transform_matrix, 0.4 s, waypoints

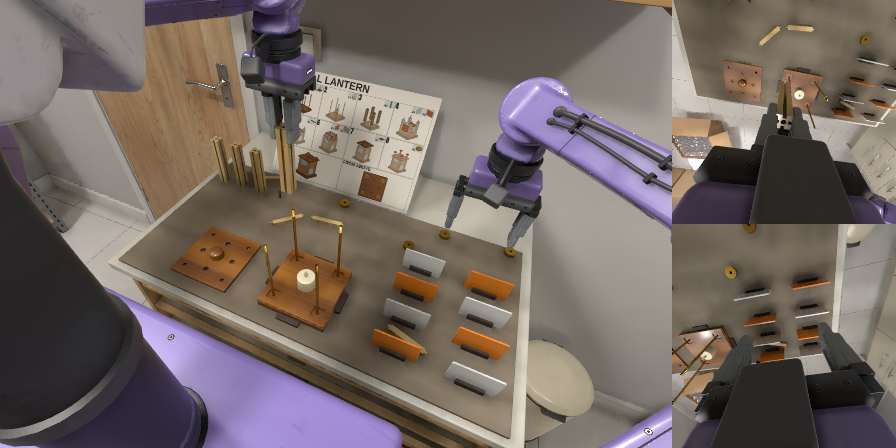R 515 -217 217, 0 0 -100, 0 -100 0, 94. L 471 134 331, 0 0 -100, -1 -100 0, 21. Base. Camera 39 -136 626, 65 26 -71, 40 -92 3
right matrix: 1.000 0.002 -0.003 0.515 0.002 -1.000 -0.001 -0.217 -0.003 0.001 -1.000 0.217; gripper: 0.094
left matrix: 1.000 -0.007 0.003 0.471 -0.007 -1.000 0.005 0.134 0.003 -0.005 -1.000 0.331; gripper: 0.021
base: 0.000 0.000 0.000

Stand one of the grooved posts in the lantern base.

left matrix: 1.000 -0.007 0.001 0.445 -0.007 -1.000 0.002 0.114 0.001 -0.002 -1.000 0.318; gripper: 0.000
